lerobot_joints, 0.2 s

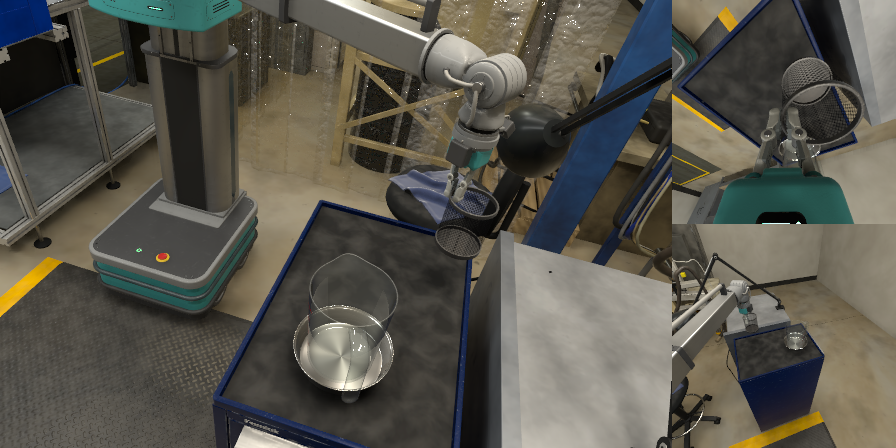R joints -61 295 295 0 -90 -89, 576 932 186, 0 0 -100, 51 86 0, 4. Torso joints 791. Camera 1250 860 609, -76 -14 -63, -27 95 12
{"j1.pos": -60.6, "j2.pos": 295.3, "j3.pos": 295.3, "j4.pos": -0.1, "j5.pos": -90.2, "j6.pos": -88.9, "grip.pos": 6, "t1.pos": 791.2}

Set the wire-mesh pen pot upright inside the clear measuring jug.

{"j1.pos": -60.6, "j2.pos": 295.5, "j3.pos": 295.5, "j4.pos": -0.1, "j5.pos": -90.2, "j6.pos": -88.9, "grip.pos": 0, "t1.pos": 819.2}
